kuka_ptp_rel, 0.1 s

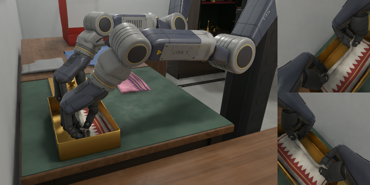R joints -33 50 29 48 -18 -58 0, 658 26 41, -2 7 -100, 98 21 -1, 0, tips 16 43 123, 22 56 125, 4 55 125, -12 50 122, -28 53 109. L joints 3 47 -3 50 21 -65 -27, 673 156 37, -4 -6 -100, -91 41 2, 0, tips 16 -43 123, 21 -56 126, 4 -55 125, -13 -51 122, -28 -52 109. Torso joints 572. Base. Camera 804 659 359, -45 -80 -41, -88 48 1

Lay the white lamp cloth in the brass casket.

R: PTP_REL {A1 -0.14, A2 -0.42, A3 -0.25, A4 0.02, A5 -0.36, A6 1.02, A7 0.22}
L: PTP_REL {A1 0.01, A2 -0.18, A3 0.02, A4 -0.13, A5 0.05, A6 0.77, A7 -0.28}
